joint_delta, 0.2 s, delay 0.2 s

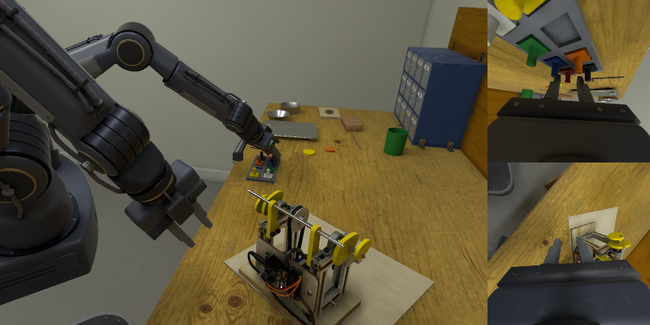R joints 6 -9 -38 141 21 16 12, 296 -356 952, 49 7 -87, 86 13 50, 32. L joints -34 80 -28 58 -49 24 80, 731 1 853, 69 14 -71, -20 98 0, 32. Torso joints 530. Camera 112 -786 1308, 49 75 -44, 84 -54 1

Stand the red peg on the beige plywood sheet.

L500501500499500500500468
